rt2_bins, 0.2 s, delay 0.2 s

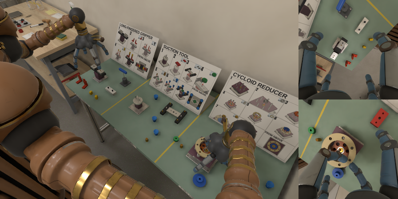R 626 -451 81, 5 21 -98, 1 -98 -21, 14, tips 0 -16 163, 116 0 176, 0 17 163, -116 0 177. L 449 446 214, 0 0 -100, 0 -100 0, 195, tips 0 110 179, 110 0 179, 0 -110 179, -110 0 179. Base. Camera 184 -621 900, 37 57 -73, 81 -59 -6

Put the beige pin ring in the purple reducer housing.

0 128 128 127 128 128 128 240 128 118 137 128 128 128 128 142 139 128 128 127 128 128 128 128 128 128 0 128 128 128 128 128 128 128 128 128 128 128 128 128 128 128
